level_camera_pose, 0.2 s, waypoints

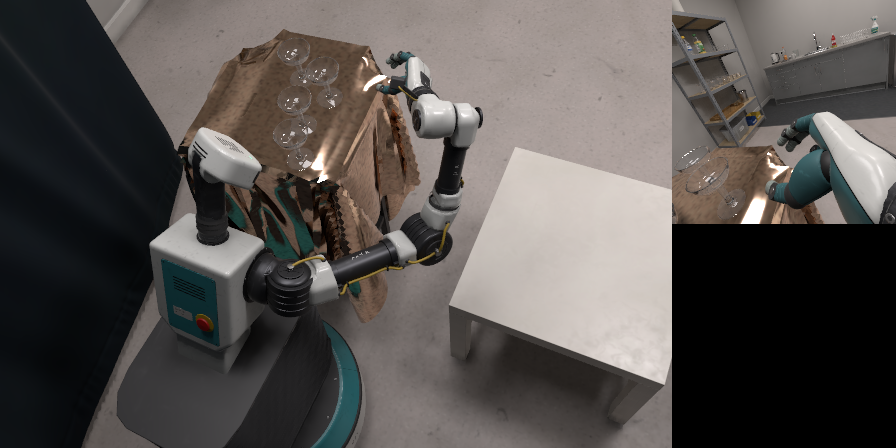R -67 1117 1002, -68 53 51, 48 -20 85, 48, tips 15 15 124, 24 78 126, 7 79 126, -10 40 66, -22 39 60. Camera 2112, -14 86 49, 99 16 0
R483779501432553551548480585048t500500500i500500500m500500500r500500500l500500500

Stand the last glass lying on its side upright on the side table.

done
